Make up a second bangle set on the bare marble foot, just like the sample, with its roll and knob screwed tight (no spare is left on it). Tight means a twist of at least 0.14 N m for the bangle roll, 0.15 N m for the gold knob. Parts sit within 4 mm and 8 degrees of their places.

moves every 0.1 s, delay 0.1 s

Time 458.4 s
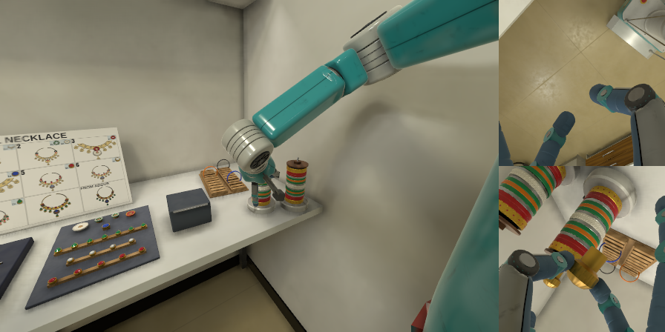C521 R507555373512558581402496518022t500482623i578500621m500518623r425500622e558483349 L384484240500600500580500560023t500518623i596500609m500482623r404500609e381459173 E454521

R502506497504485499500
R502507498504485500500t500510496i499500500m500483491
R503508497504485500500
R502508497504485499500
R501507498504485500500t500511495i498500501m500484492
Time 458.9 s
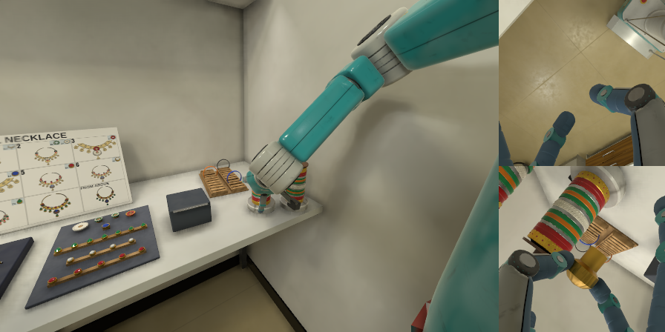C521 R507559372489551585401497489022t500482623i577500621m500518622r425500622e563483348 L384484240500600500580500560023t500518623i596500609m500482623r404500609e381459173 E454521

R501507498503484500500
R501507498503484500500
R501508498503485500500
R501510498503486500500e506501499
R501511499503488500500
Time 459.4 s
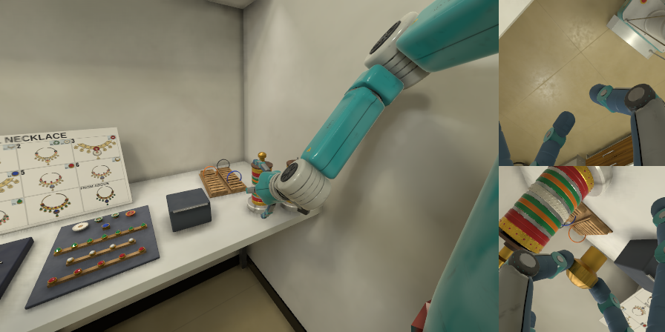C521 R506564371464546581408499460022t500482623i575500622m500517622r425500622e568484348 L384484240500600500580500560023t500518623i596500609m500482623r404500609e381459173 E454521

R500516500502493500500
R501521500
R500523500
R501524499
R501525500
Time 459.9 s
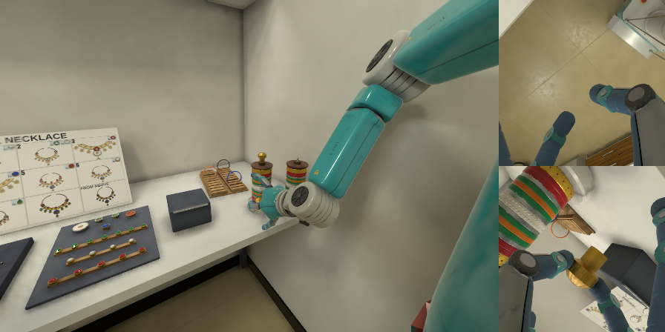C521 R506576371457544579412500452022t500482623i575500622m500517622r425500622e566494346 L384484240500600500580500560023t500518623i596500609m500482623r404500609e381459173 E454521

R501523501e490517497
R501513500
hold
hold
hold
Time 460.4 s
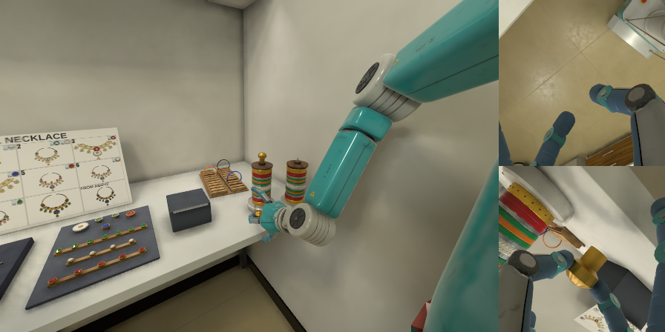C521 R506584371457544579412500452022t500482623i575500622m500517622r425500622e563498345 L384484240500600500580500560023t500518623i596500609m500482623r404500609e381459173 E454521

R500498500
R500499500
R499504501
R498509502
R498511502501500500500
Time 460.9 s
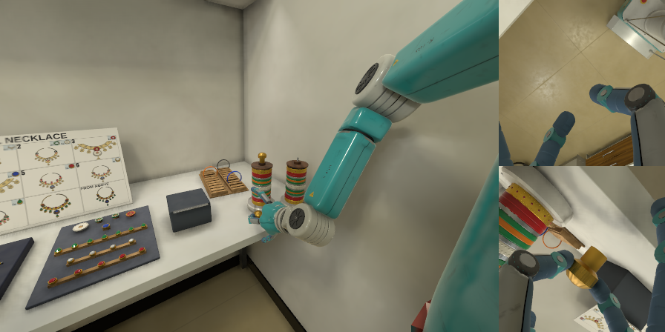C521 R506585371457544579412500452022t500482623i575500622m500517622r425500622e563499345 L384484240500600500580500560023t500518623i596500609m500482623r404500609e381459173 E454521

R498510501
R499507501
R499504500
R500503501
R500503501
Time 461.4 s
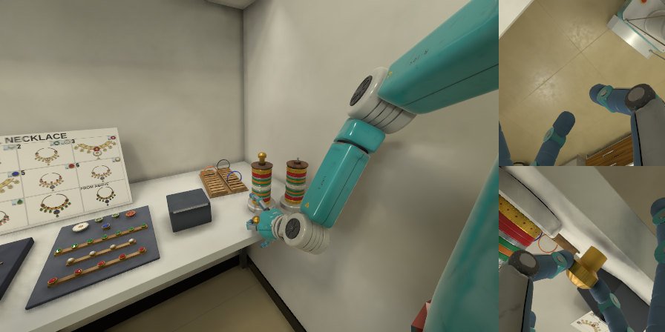C521 R505591373457543579412500452022t500482623i575500622m500517622r425500622e560504344 L384484240500600500580500560023t500518623i596500609m500482623r404500609e381459173 E454521

R500502500
hold
hold
Rt500509496m500489495
Rt500503499m500496499
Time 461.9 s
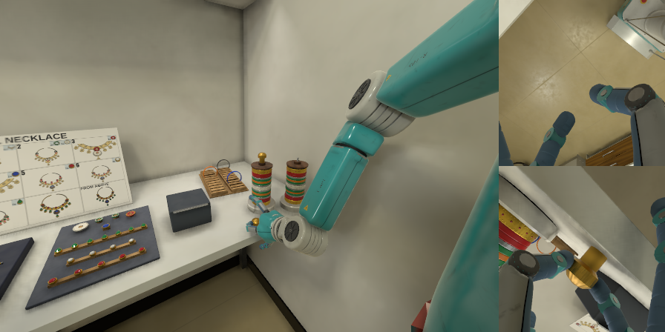C521 R505592373457544579412500452022t500482623i575500622m500517622r425500622e560505344 L384484240500600500580500560023t500518623i596500609m500482623r404500609e381459173 E454521

Rt500499500m500501500
Rt500498500m500502500
Rt500497500m500503500
Rt500496500m500504500
Rt500489500i510500495m500511500r491500495
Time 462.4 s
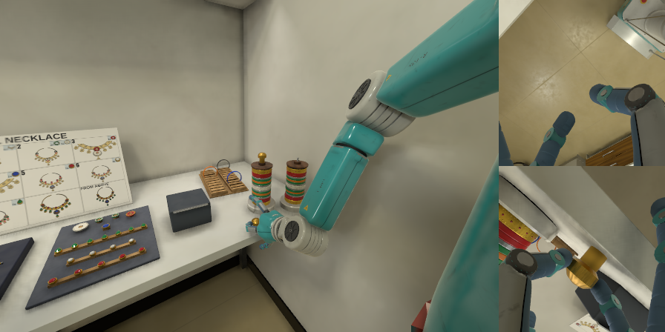C521 R505592373457544579412500452029t500479623i575500622m500521623r425500622e560505343 L384484240500600500580500560023t500518623i596500609m500482623r404500609e381459173 E454521

Ri514500492r486500492
Ri515500491
Ri512500491r488500492
Ri508500493r491500494
Ri504500497
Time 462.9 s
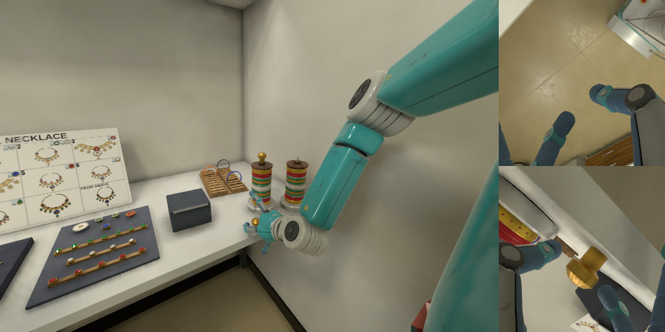C521 R505592373457544579412500452049t500469623i592500613m500531623r411500614e560505343 L384484240500600500580500560023t500518623i596500609m500482623r404500609e381459173 E454521

Rr497500497
Rr499500499
R501499498i502500498
R503498494
R506498489
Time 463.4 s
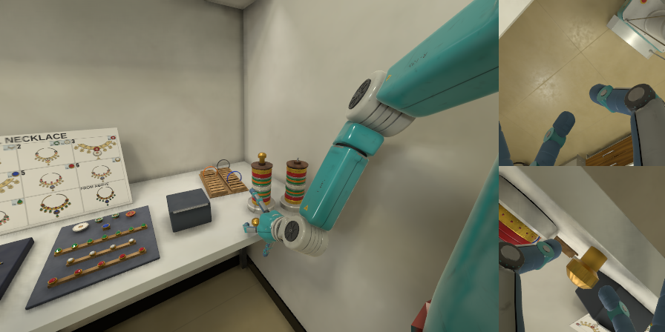C521 R505592372457544579412500452049t500468623i595500610m500531623r404500609e560505343 L384484240500600500580500560023t500518623i596500609m500482623r404500609e381459173 E454521

R508497487i501500499
R508496486e502500500
R510495483e503500500
R510492480e506499500
R509482482e509492502
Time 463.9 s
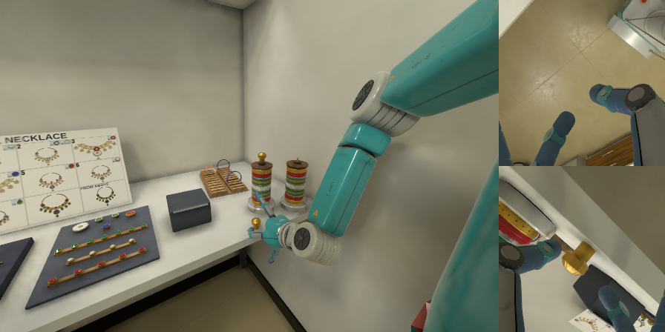C521 R509591364457544579412500452049t500468623i596500609m500531623r404500609e563505343 L384484240500600500580500560023t500518623i596500609m500482623r404500609e381459173 E454521

R507471487e511482505
R504464492e511476506
R502461496e512474505
R501461498e511474504
R502463498e512474503
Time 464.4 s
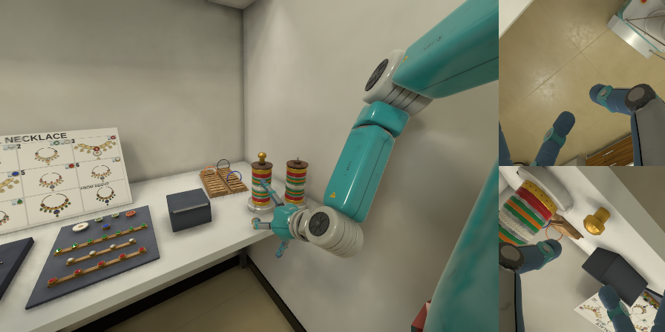C521 R512574359457544579412500452049t500468623i596500608m500531623r404500609e569492346 L384484240500600500580500560023t500518623i596500609m500482623r404500609e381459173 E454521

R502467498e511478501
R500473498
R500484499
R500493500
hold
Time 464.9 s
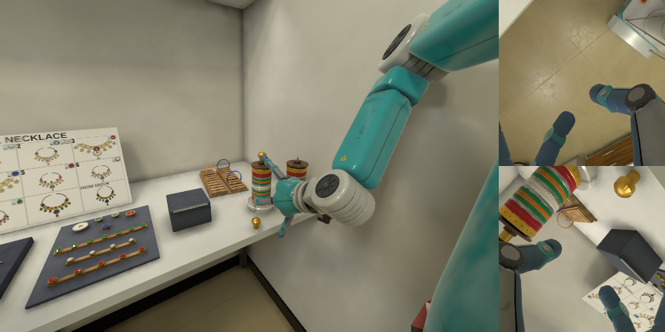C521 R512561358457544579412500452049t500468623i596500608m500531623r404500609e573484347 L384484240500600500580500560023t500518623i596500609m500482623r404500609e381459173 E454521

hold
hold
Rt500494502i497500503m500506502r503500503
Rt500482504i490500508m500519504r510500508
Rt500470502i482500512m500532502r518500512
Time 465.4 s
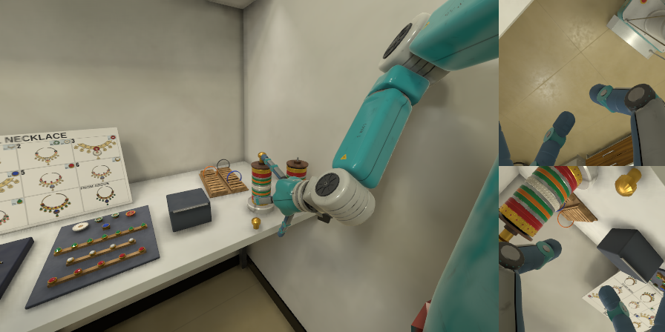C521 R512561358457544579412500452056t500465625i595500610m500534624r405500610e573484346 L384484240500600500580500560023t500518623i596500609m500482623r404500609e381459173 E454521

Rt500466498i480500512m500534498r520500512
Ri485500508m500525496r515500508
Rt500487497
Rt500496498
hold
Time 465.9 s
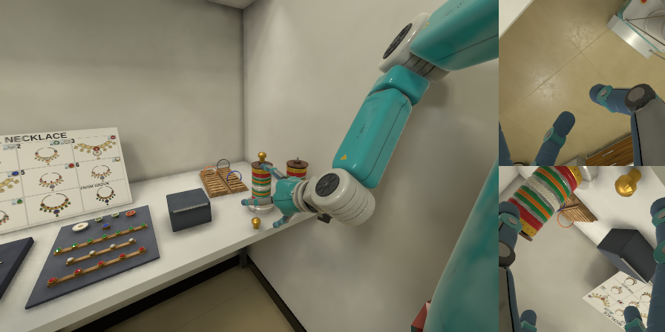C521 R512561358457544579412500452126t500428624i574500623m500571624r426500623e573484346 L384484240500600500580500560023t500518623i596500609m500482623r404500609e381459173 E454521

R500499500t500505500i495500500m500496500r505500500
R498501505496500497500t500512500i488500500m500488500r512500500
R495503511492500494500t500512500i489500500
R494504514489500493500t500509499i490500499m500490499r510500499
R494504515486499492500t500506499i490500499m500490499r510500499
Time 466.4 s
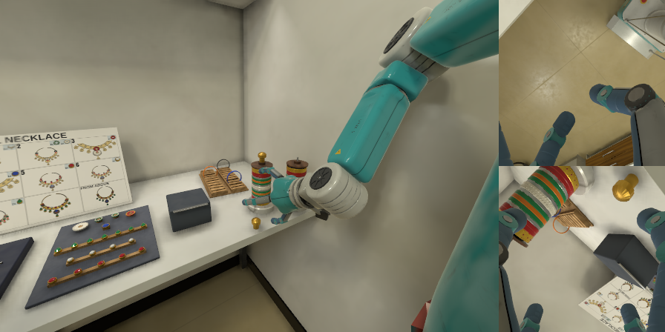C521 R511563362460552575412502452109t500439624i561500624m500561624r438500624e573480347 L384484240500600500580500560023t500518623i596500609m500482623r404500609e381459173 E454521

R495502513486499492500t500505500i489500500m500489500r511500500
R495501511487499492500t500505500i488500500m500488500r512500500
R496502508487499492500t500506500i488500500m500487500r512500500e492484501
R498502506488499493500t500507500i488500500m500488500r512500500e491485501
R498501505489499493500t500508500i488500500m500488500r512500500
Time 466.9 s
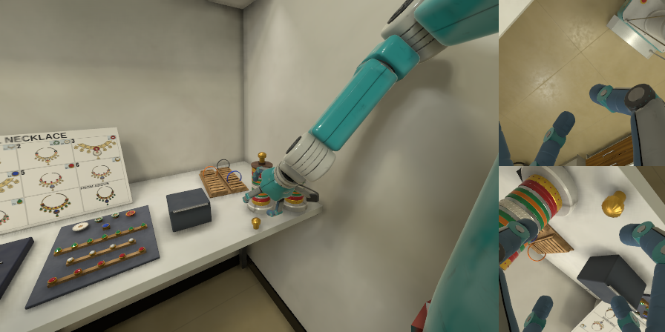C521 R508566368469575559413503450083t500448623i545500623m500544623r455500623e571471347 L384484240500600500580500560023t500518623i596500609m500482623r404500609e381459173 E454521

R498501505489499493500t500509500i489500500m500490500r511500500
R498501505488499493500t500509500i495500500m500495500r505500500
R498502504488499494500t500512500i496500500m500496500r504500500
R497501504489499494500t500503500
R498501505489499493500t500503499i491500498m500491498r509500498e486493501
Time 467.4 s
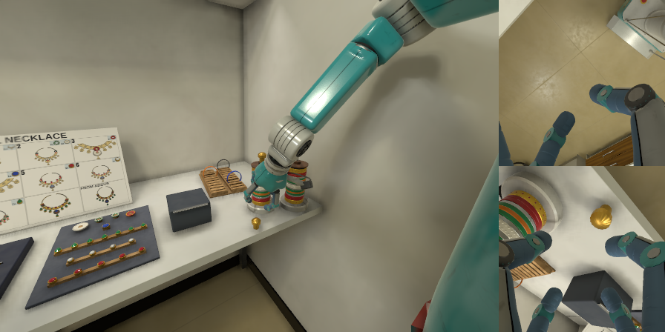C521 R507568370478589540415502448058t500462623i534500623m500534623r466500623e564464348 L384484240500600500580500560023t500518623i596500609m500482623r404500609e381459173 E454521

R498501505488498493500t500503500i499500500m500499500r501500500e489497501
R498500504488498493500i497500499m500497499r503500499e490500501
R497500503489499493500t500508499i492500498m500492498r508500498e492503501
R498502503489499493500t500501500i501500500m500501500r499500500
R498503503488499493500t500501500i504500501m500504501r496500501
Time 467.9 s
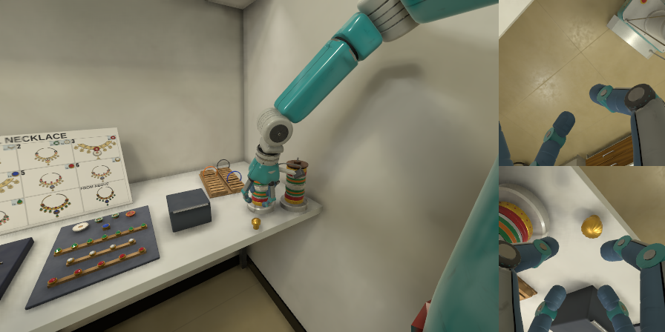C521 R505570372488597522416502445048t500467623i528500622m500528622r472500622e559464348 L384484240500600500580500560023t500518623i596500609m500482623r404500609e381459173 E454521

R498503503488499494500
R498505502489499495500
R498508502491499495500
R498515502495499497500
R498519501
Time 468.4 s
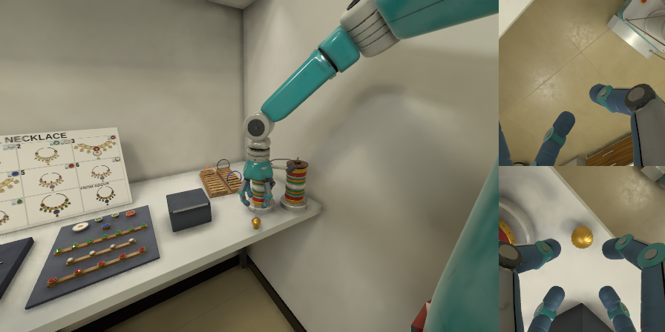C521 R504574374500600500418500443051t500468623i532500623m500532623r468500623e552473349 L384484240500600500580500560023t500518623i596500609m500482623r404500609e381459173 E454521

R500512500
R501503500
hold
R500498499
R500499499
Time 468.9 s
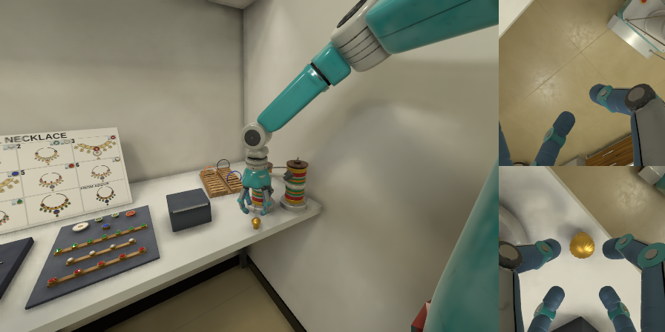C521 R504579374500600500418500443051t500468623i532500623m500532623r468500623e550476349 L384484240500600500580500560023t500518623i596500609m500482623r404500609e381459173 E454521

R501507499
R503515499
R504518500
R503517500
R502514499
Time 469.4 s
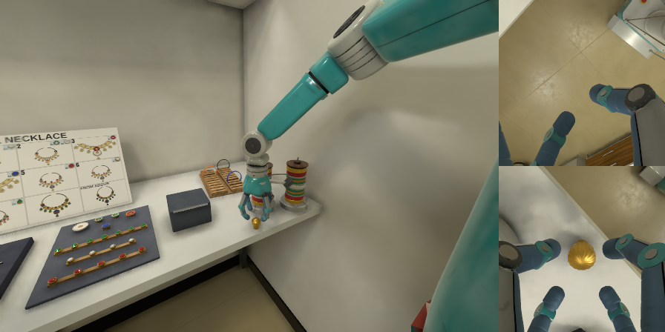C521 R505586374500600500418500443051t500468623i532500623m500532623r468500623e549482349 L384484240500600500580500560023t500518623i596500609m500482623r404500609e381459173 E454521

R501510499
hold
hold
hold
hold
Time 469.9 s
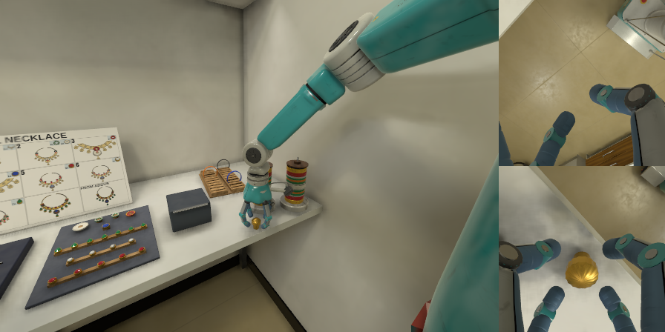C521 R505590374500600500418500443051t500468623i532500623m500532623r468500623e548484348 L384484240500600500580500560023t500518623i596500609m500482623r404500609e381459173 E454521

Rt500508500i492500500m500492500r508500500
Rt500511500i488500500m500489500r512500500
Rt500511500i488500500m500488500r512500500
Rt500512500i488500500m500488500r512500500
Rt500509500i491500500m500491500r509500500
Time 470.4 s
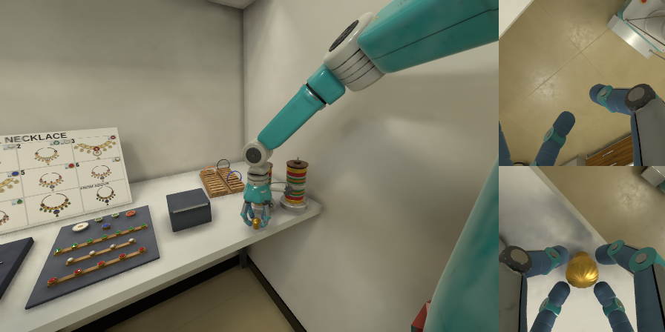C521 R505590374500600500418500443032t500478623i523500623m500523623r477500623e548484348 L384484240500600500580500560023t500518623i596500609m500482623r404500609e381459173 E454521

Rt500502498i494500497m500495497r506500497
Rt500508494i486500491m500485491r515500491
Rt500514490i477500485m500477485r523500485
hold
hold
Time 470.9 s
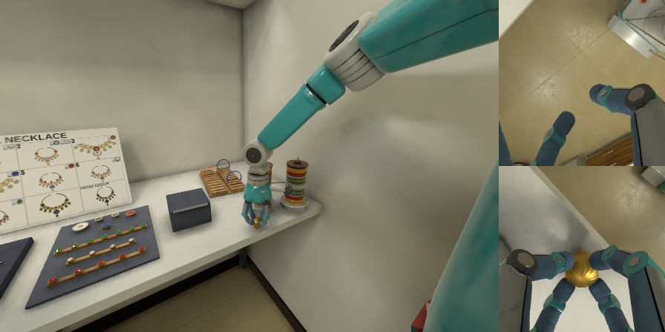C521 R505590374500600500418500443022t500483621i517500622m500518622r482500622e548484348 L384484240500600500580500560023t500518623i596500609m500482623r404500609e381459173 E454521

hold
R500493500t500513493
R499488500
R499485500
R500486499
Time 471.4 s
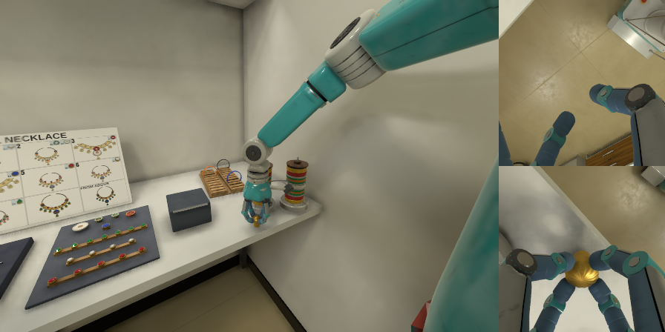C521 R504588374500600500418500443022t500483621i517500622m500518622r482500622e549482349 L384484240500600500580500560023t500518623i596500609m500482623r404500609e381459173 E454521

R501490499
hold
hold
hold
R500483500e501488501
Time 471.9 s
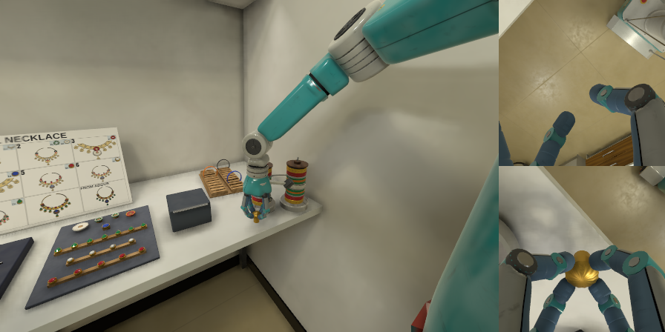C521 R504585374500600500418500443022t500483621i517500622m500518622r482500622e550480349 L384484240500600500580500560023t500518623i596500609m500482623r404500609e381459173 E454521

R500466500e507474501
R500454500e513470500
R501450500e515471499
R501447501e514469497
R499444501
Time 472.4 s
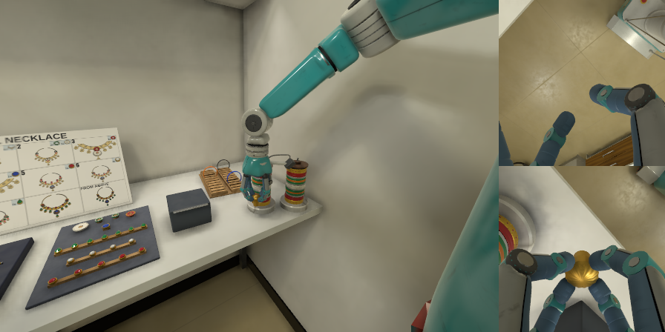C521 R504565374500600500418500443022t500483621i517500622m500518622r482500622e556464348 L384484240500600500580500560023t500518623i596500609m500482623r404500609e381459173 E454521

R500444502
R502446504
R509452509499502500500
R516459515499505500500
R525470521500510500500e516490495
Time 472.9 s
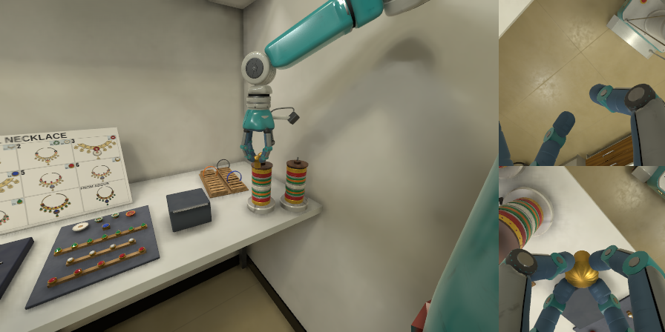C521 R505539377500600500417500444022t500483621i517500622m500518622r482500622e564455346 L384484240500600500580500560023t500518623i596500609m500482623r404500609e381459173 E454521

R532481526500515500500e515493495
R538489530500517499500
R540494532500517499500
R541497534500517500500
R539500534501516500500
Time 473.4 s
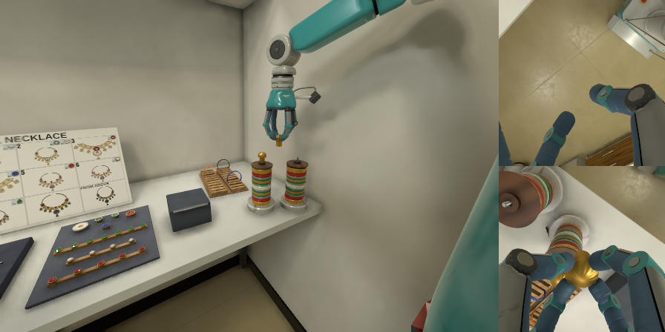C521 R523530392500600499405500468022t500483621i517500622m500518622r482500622e572453344 L384484240500600500580500560023t500518623i596500609m500482623r404500609e381459173 E454521

R535505530501515500500
R529510525500512500500e494510504
R517514515500507500500
R506515505
R502510500
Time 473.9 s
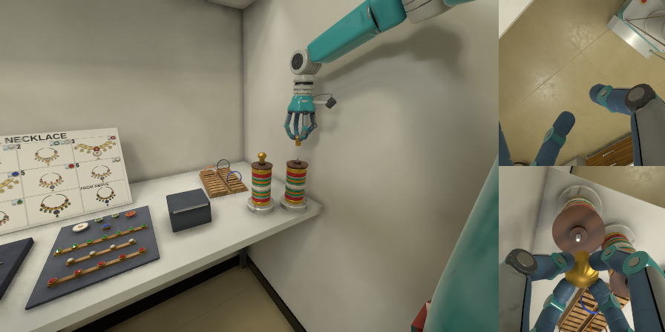C521 R539536407500600499400500492022t500483621i517500622m500518622r482500622e571460346 L384484240500600500580500560023t500518623i596500609m500482623r404500609e381459173 E454521

hold
hold
hold
R501504500
R502510501
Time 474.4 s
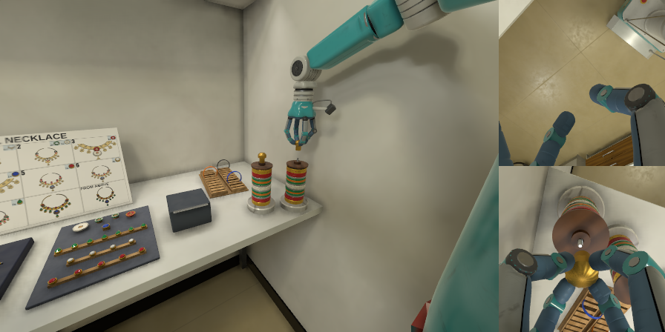C521 R540539407500600500400500492022t500483621i517500622m500518622r482500622e571461346 L384484240500600500580500560023t500518623i596500609m500482623r404500609e381459173 E454521

R502511501
R501509500
hold
R501500499t500513494i479499488m500479488r522499487
hold
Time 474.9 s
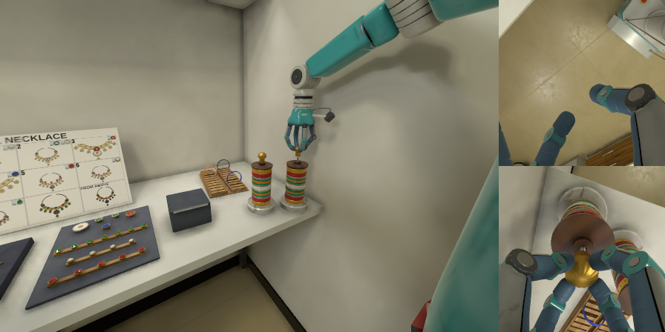C521 R540543407500600500400500492022t500482622i517500622m500518622r482500622e570463347 L384484240500600500580500560023t500518623i596500609m500482623r404500609e381459173 E454521

hold
R500499499t500513493i479499487r522499486
R500501498
R500504498
R501506500
R501505500i479499488r522499487
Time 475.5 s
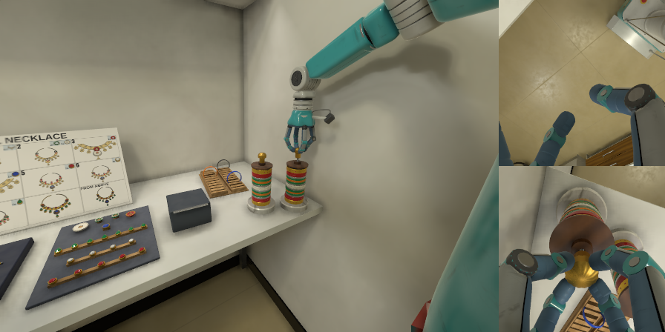C521 R540545407500600500400500492022t500483622i517500622m500518622r482500622e570464347 L384484240500600500580500560023t500518623i596500609m500482623r404500609e381459173 E454521

R501504499
Ri479499488r522499487
Ri479499488r522499487
Ri479499488r522499487
Ri479499488r522499487
Rt500515492i476499485m500476485r525499484
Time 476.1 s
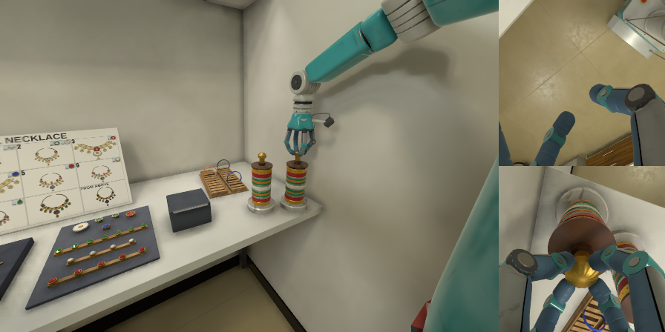C521 R540547407500600500400500492022t500483622i517500622m500518622r482500622e569465347 L384484240500600500580500560023t500518623i596500609m500482623r404500609e381459173 E454521

R500502499t500516491i474499484m500474484r527499483
R500504499500504500500i474499483m500474483r527499482
R500504498500522500500t500517490i474499483r527499482
R500504498500541500500i474499483r527499482e496498501
R500504499499550500500i474499484r527499482e494497500
R501504499499553500500i474499484r527499483e495498500
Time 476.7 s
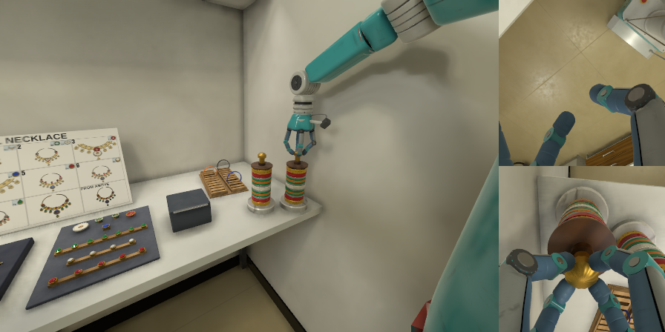C521 R540547407500600501403500524021t500483621i517500621m500517621r482500622e569464347 L384484240500600500580500560023t500518623i596500609m500482623r404500609e381459173 E454521

R501504499499553500500i474499484r527499483e496499500
R501504499499553500500i474499484r527499483e498501500
R501504499500553500500i474499484r527499482e500501500
R501504499500553500500i474499484r527499482
R501504499499553500500i474499484r527499483
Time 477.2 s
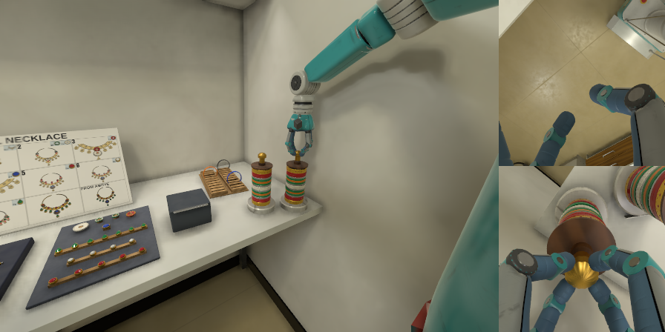C521 R540547407500600501476499597021t500483621i517500621m500517621r482500621e567463347 L384484240500600500580500560023t500518623i596500609m500482623r404500609e381459173 E454521

R501504499499553500500t500516491i474498484r527499483
R501504499500553500500i474498484r527499483
R501504499500553500500i474498484r527498483e502505501
R501504500499553500500i474498484r527498483
R501504500499553500500i474498484r527498483
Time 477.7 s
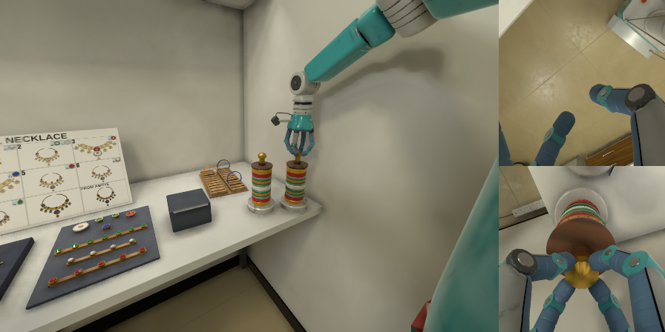C521 R540547407500600501561500579021t500483621i517500621m500517621r482500621e567463347 L384484240500600500580500560023t500518623i596500609m500482623r404500609e381459174 E454521

R501504499500553500500i474498484r527498483
R501504499500553500500i474498484r527498483
R501504500499553500500i474498484r527498483
R501504500499553500500i474498484r527498483e500505501
R501504500500553499500i474498484r527498483
